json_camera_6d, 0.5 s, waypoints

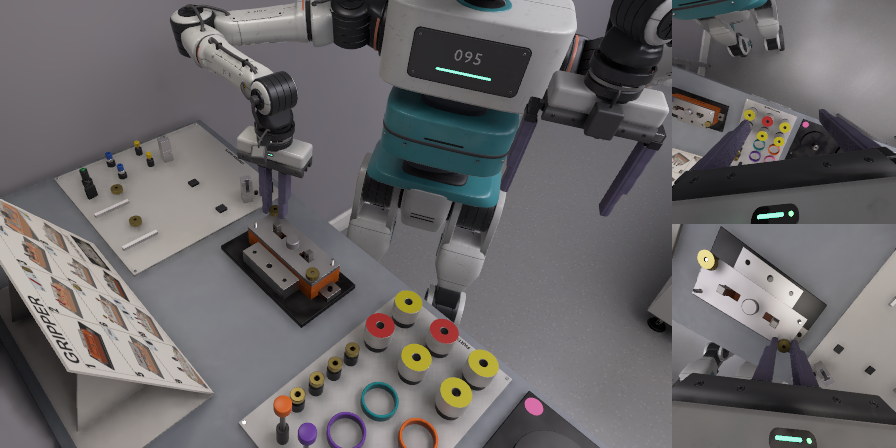R -122 -31 985, -8 70 71, -93 -31 20, 23. L 314 -45 701, -8 70 71, 95 26 -15, 128. Base. Camera 1613, 8 -70 -71
{"right": {"position": [-0.122, -0.031, 0.985], "rotation": [-0.358, 0.640, -0.680, -0.930, -0.308, 0.199], "gripper": 0.023}, "left": {"position": [0.314, -0.045, 0.701], "rotation": [0.291, -0.661, 0.691, 0.954, 0.259, -0.153], "gripper": 0.128}, "base": [0.000, 0.000, 0.000]}

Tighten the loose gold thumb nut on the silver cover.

{"right": {"position": [-0.122, -0.031, 0.985], "rotation": [-0.987, 0.044, -0.155, -0.140, -0.712, 0.688], "gripper": 0.000}, "left": {"position": [0.314, -0.045, 0.701], "rotation": [0.291, -0.662, 0.691, 0.954, 0.259, -0.153], "gripper": 0.128}, "base": [0.000, 0.000, 0.000]}
